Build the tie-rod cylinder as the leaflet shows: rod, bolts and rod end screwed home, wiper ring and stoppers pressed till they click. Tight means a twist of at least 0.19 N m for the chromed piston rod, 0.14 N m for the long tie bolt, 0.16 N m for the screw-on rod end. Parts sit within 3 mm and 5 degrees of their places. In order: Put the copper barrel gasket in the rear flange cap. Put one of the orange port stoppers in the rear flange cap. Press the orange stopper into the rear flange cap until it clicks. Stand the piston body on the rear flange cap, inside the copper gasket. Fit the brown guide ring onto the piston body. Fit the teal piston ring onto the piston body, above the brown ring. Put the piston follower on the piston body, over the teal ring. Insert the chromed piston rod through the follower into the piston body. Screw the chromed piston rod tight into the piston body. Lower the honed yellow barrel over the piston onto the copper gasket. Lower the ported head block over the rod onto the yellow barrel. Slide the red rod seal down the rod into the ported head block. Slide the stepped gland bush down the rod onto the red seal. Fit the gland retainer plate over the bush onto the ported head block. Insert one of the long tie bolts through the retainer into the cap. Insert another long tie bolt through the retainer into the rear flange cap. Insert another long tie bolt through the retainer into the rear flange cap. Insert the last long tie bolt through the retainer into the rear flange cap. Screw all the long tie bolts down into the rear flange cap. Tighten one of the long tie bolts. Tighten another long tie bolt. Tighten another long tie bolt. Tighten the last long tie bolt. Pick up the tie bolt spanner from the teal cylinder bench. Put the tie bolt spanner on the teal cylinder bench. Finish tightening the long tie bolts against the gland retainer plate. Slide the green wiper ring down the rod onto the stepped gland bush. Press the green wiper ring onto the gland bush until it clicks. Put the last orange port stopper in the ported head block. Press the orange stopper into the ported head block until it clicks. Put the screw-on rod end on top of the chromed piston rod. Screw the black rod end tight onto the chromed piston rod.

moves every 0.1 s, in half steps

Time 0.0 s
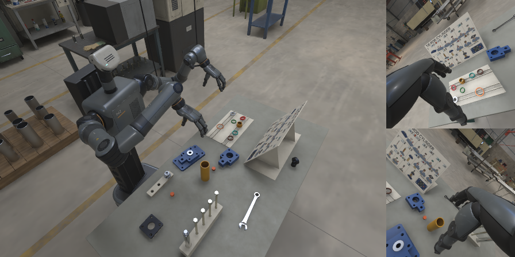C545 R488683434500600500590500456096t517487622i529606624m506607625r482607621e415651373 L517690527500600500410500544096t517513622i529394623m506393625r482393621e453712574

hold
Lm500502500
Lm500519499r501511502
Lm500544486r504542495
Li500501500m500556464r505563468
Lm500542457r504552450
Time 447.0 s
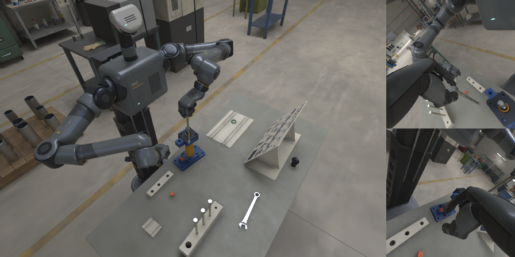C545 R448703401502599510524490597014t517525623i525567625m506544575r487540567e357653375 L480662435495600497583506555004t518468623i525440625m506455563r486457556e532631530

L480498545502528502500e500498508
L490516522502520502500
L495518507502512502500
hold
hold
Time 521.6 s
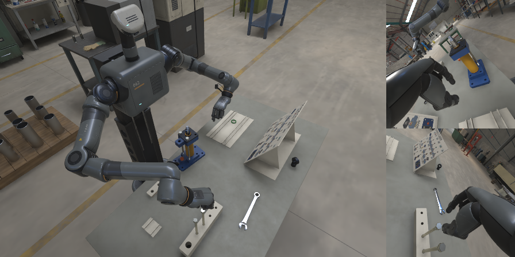C545 R496705346505600504597494522014t517525623i525567624m506544575r487540566e387657367 L520717485486596476548528583013t516475623i525433625m506456575r487460567e482678580

R500522498498512498500
hold
hold
R500502500
hold
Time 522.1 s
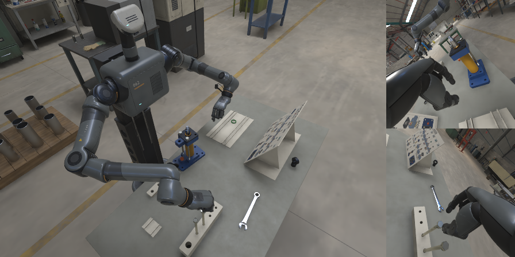C545 R496708345506600502598494517014t517525623i525567624m506544575r487540566e386658367 L520717485486596476548528583013t516475623i525433625m506456575r487460567e482678580

R500506500
R500518498500502500500
R500528498500506500500
R500528498500506500500
R500526500
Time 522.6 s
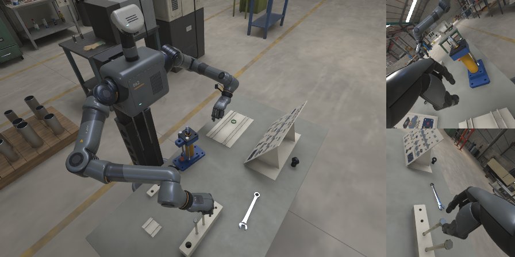C545 R496713345506600502599494514014t517525623i525567624m506544575r487540566e386660368 L520717485486596476548528583013t516475623i525433625m506456575r487460567e482678580

R500526500
R500522500
R500514500
R500508500
R498506500
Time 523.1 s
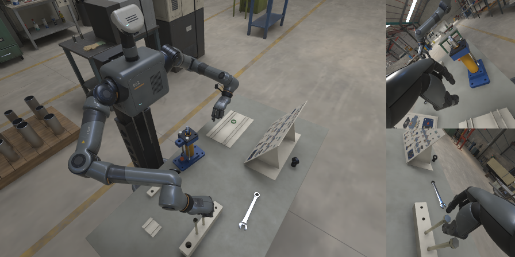C545 R496717345506600502599494514014t517525623i525567624m506544575r487540566e386662369 L520717485486596476548528583013t516475623i525433625m506456575r487460567e482678580

hold
hold
hold
R502500500t500505500i500497500
R502502500
Ri500497500
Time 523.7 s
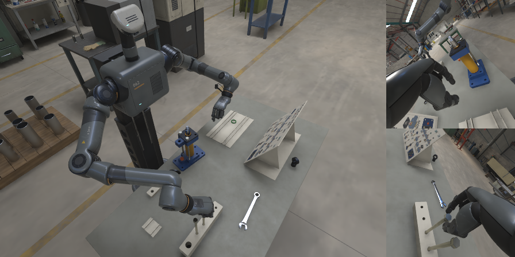C545 R496718345506600502599494514009t517529623i525565625m506544575r487540566e387662369 L520717485486596476548528583013t516475623i525433625m506456575r487460567e482678580

Rt500504500i500496500
R500500500t500504500
Ri500496500
Rt500501500i500499500
Rt501505498i500495498m500500498r500500499
Rt501510497i499491497m500500497r500500497
Rt501511497i499490497m500500497
R500496500i499490497m500500497r500500497
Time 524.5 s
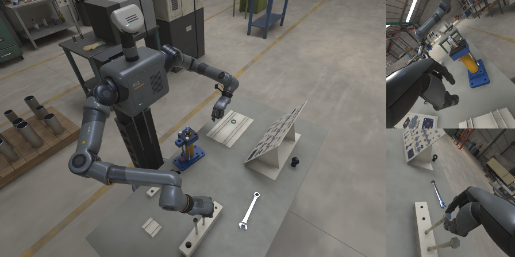C545 R496718345506600502599494514003t516533623i525561624m506544572r487540564e387663369 L520717485486596476548528583013t516475623i525433625m506456575r487460567e482678580

R500474500i499490497m500500497r500500497
R500444500t503510497m500500497
R500416500500498500500m500500497r500500497
R499402504500492500500e497458486
R499414525500480500500i499490496m500500497r500501497e500462488
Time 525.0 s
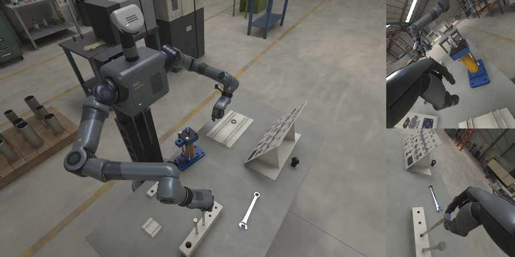C545 R496702345506600502598494516003t516533623i525560625m506544568r487540560e385656367 L520717485486596476548528583013t516475623i525433625m506456575r487460567e482678580

R497434549500468500500
R495454570500464502500i499489496m500500497r500501498
R496462584502462502500
R498468592502462500500
R498468592500462500500m500501499r500501499
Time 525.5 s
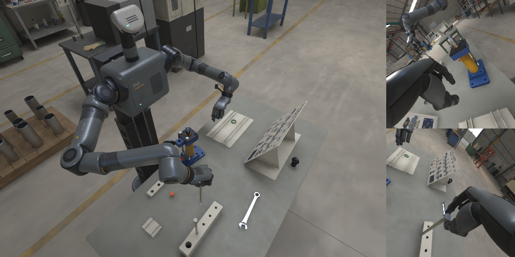C545 R495689364505600504588494547003t516533623i525560624m506544564r487542557e386652366 L520717485486596476548528583013t516475623i525433625m506456575r487460567e482678580

R496468593500462500500
R496468593502464502500
R496468593502464502500
R496466593502462500500
R498466592500462500500
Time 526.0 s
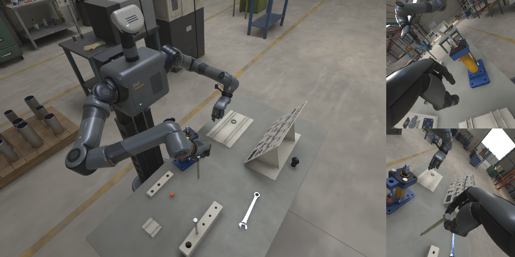C545 R493681390503600505566494574003t516533623i525560624m506545564r486543556e391652365 L520717485486596476548527583013t516475623i525433625m506456575r487460567e482678580

R497468590500464500500e538492499
R498468592502464502500
R495468591502462502500
R495468591500462500500
R497468590500464500500
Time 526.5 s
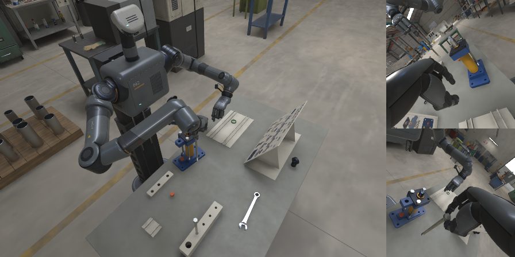C545 R492672415501600506536494593003t516533623i525560624m506545564r486543556e404651366 L520717485486596476548527583013t516475623i525433625m506456575r487460567e482678580

R497468590500464500500
R496468593500464500500
R496468593502464500500
R495468591502462500500
R496472586500462500500
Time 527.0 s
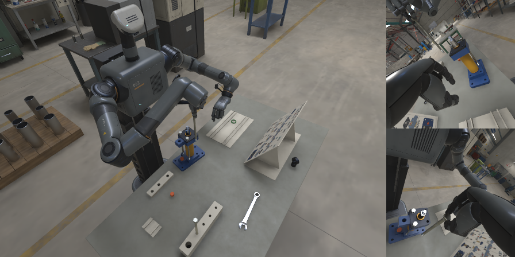C545 R490663440499600506502494600003t516533623i525560624m506545564r486543556e422649371 L520717485486596476548527583013t516475623i525433625m506456575r487460567e482678580

R497480580500466500500
R498502553500472500500
R499520525500478500500
R497516507
R498504500502498500500t504510497
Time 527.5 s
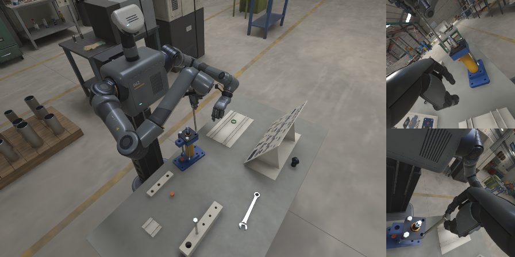C545 R490664452498600505479494598003t516533623i525560624m506545564r486543556e433649378 L520717485486596476548528583013t516475623i525433625m506456575r487460567e482678580

hold
hold
hold
R500500500
hold
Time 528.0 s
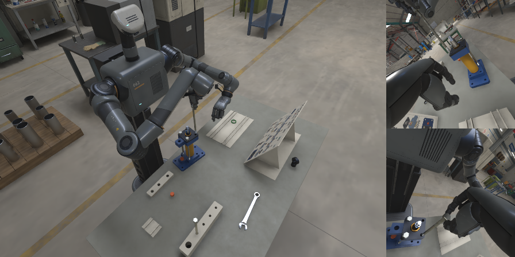C545 R490664452498600506479494598003t517533623i525560624m506545564r486543556e433649378 L520717485486596476548528583013t516475623i525433625m506456575r487460567e482678580

R502504500500500502500
R502506502499500504500
R502506502
R502506502498500502500
R502506502
